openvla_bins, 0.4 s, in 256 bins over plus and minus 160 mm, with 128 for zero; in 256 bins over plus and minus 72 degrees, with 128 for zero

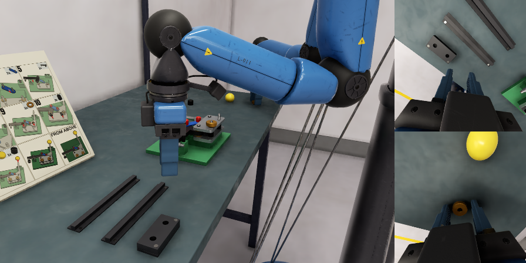R 250 -133 1320, -3 93 38, -17 -38 91, 45. L -52 58 561, -3 93 37, -17 -37 91, 32. Base. Camera 379, 3 -93 -37

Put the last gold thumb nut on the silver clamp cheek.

128 128 128 128 128 128 92 128 128 128 128 128 128 87 128 128 128
